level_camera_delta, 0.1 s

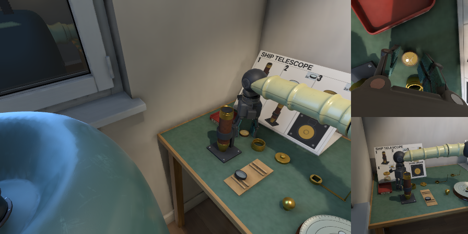R 265 562 670, -1 100 0, 100 1 -9, 56. Base. Camera 1362, -3 58 81, 100 5 0

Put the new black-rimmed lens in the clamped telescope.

R500488499 B500500500
